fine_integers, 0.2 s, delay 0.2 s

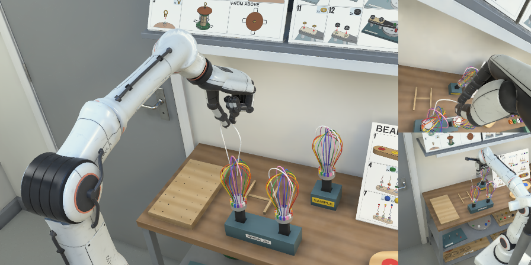R 545 -183 397, 3 2 -100, 66 -75 0, 0, tips 22 56 176, 24 76 178, 9 62 98, -14 58 87, -31 57 78. Base. Camera -477 -362 1098, 79 21 -57, 15 -98 -14
54515,-18309,39660,-29304,-10994,-518,0,2204,5563,17621,2367,7570,17819,912,6209,9768,-1395,5799,8653,-3052,5703,7834,0,0,0

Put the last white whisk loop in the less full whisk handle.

54041,-18196,33504,-29095,-11606,-417,0,2272,5940,17506,2371,7252,17705,909,6208,9805,-1405,5804,8643,-3006,5709,7872,-9,3,3
